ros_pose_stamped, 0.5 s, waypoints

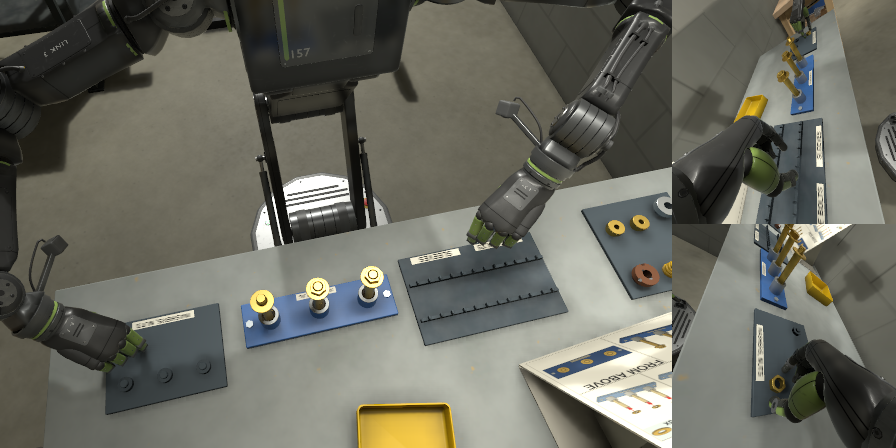R 445 -438 23, 0 0 -100, 49 87 0, 25, tips 15 19 124, 15 75 126, 6 43 74, -10 40 66, -21 39 60. L 420 203 123, 0 0 -100, -50 87 0, 19, tips 15 -23 124, 15 -71 125, 6 -43 74, -10 -40 65, -21 -39 60. Base. Camera 693 -129 786, -46 12 -88, 23 97 1
right_pose: {position: {x: 0.4455, y: -0.4385, z: 0.0230}, orientation: {x: -0.251, y: -0.968, z: -0.001, w: 0.000}}
right_gripper: {position: 0.0249}
right_thumb: {thumb_x: 0.0153, thumb_y: 0.0193, thumb_z: 0.1243}
right_index: {index_x: 0.0148, index_y: 0.0750, index_z: 0.1255}
right_middle: {middle_x: 0.0064, middle_y: 0.0434, middle_z: 0.0742}
right_ring: {ring_x: -0.0101, ring_y: 0.0402, ring_z: 0.0661}
right_little: {little_x: -0.0215, little_y: 0.0388, little_z: 0.0595}
left_pose: {position: {x: 0.4197, y: 0.2030, z: 0.1233}, orientation: {x: -0.259, y: 0.966, z: 0.001, w: 0.001}}
left_gripper: {position: 0.0187}
left_thumb: {thumb_x: 0.0150, thumb_y: -0.0233, thumb_z: 0.1241}
left_index: {index_x: 0.0154, index_y: -0.0706, index_z: 0.1250}
left_middle: {middle_x: 0.0061, middle_y: -0.0434, middle_z: 0.0737}
left_ring: {ring_x: -0.0096, ring_y: -0.0405, ring_z: 0.0655}
left_little: {little_x: -0.0211, little_y: -0.0388, little_z: 0.0596}
base: {forward: 0.0000, left: 0.0000, turn_left: 0.000}

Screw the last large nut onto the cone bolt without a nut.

right_pose: {position: {x: 0.4450, y: -0.4373, z: 0.0226}, orientation: {x: -0.251, y: -0.968, z: 0.000, w: 0.000}}
right_gripper: {position: 0.0223}
right_thumb: {thumb_x: 0.0153, thumb_y: 0.0219, thumb_z: 0.1243}
right_index: {index_x: 0.0148, index_y: 0.0710, index_z: 0.1255}
right_middle: {middle_x: 0.0064, middle_y: 0.0432, middle_z: 0.0747}
right_ring: {ring_x: -0.0102, ring_y: 0.0402, ring_z: 0.0663}
right_little: {little_x: -0.0207, little_y: 0.0389, little_z: 0.0595}
left_pose: {position: {x: 0.4197, y: 0.2031, z: 0.1233}, orientation: {x: -0.259, y: 0.966, z: 0.001, w: 0.001}}
left_gripper: {position: 0.0189}
left_thumb: {thumb_x: 0.0152, thumb_y: -0.0233, thumb_z: 0.1241}
left_index: {index_x: 0.0149, index_y: -0.0708, index_z: 0.1249}
left_middle: {middle_x: 0.0060, middle_y: -0.0436, middle_z: 0.0740}
left_ring: {ring_x: -0.0097, ring_y: -0.0404, ring_z: 0.0652}
left_little: {little_x: -0.0208, little_y: -0.0388, little_z: 0.0596}
base: {forward: -0.0001, left: 0.0000, turn_left: 0.000}
